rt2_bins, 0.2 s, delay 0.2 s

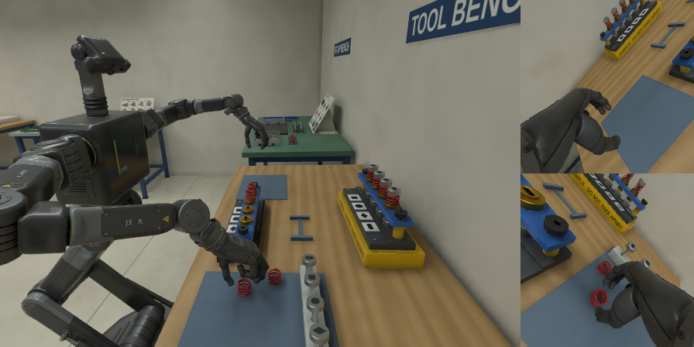R 488 -305 887, 0 0 -100, 95 30 0, 45, tips 15 17 124, 24 77 125, 6 77 125, -10 40 66, -21 39 59. L 455 417 1022, 0 0 -100, -96 29 -1, 50, tips 15 -14 124, 24 -80 125, 6 -80 125, -10 -40 66, -21 -39 60. Base. Camera 591 -853 1359, -9 93 -35, 100 8 -4

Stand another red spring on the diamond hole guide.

0 129 128 125 128 128 128 135 128 128 128 128 128 128 128 128 128 128 128 128 128 128 128 128 128 128 128 128 128 122 128 128 128 128 128 128 128 128 128 128 128 128 128 128 128 128 128 128
